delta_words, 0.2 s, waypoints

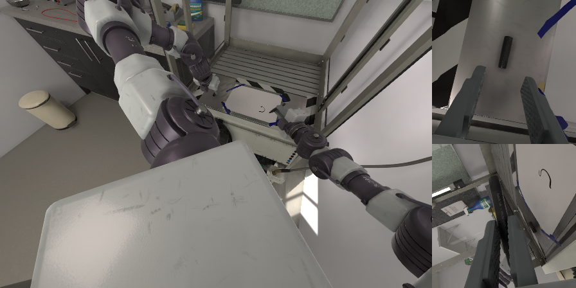R 264 452 454, -19 21 96, -5 97 -23, 12. L -21 515 642, 20 86 46, 91 0 -41, 45. Camera 567, 0 86 52, 100 0 0

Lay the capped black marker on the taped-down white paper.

R right 0 close 11 L right 5 down 6 away 10 close 17
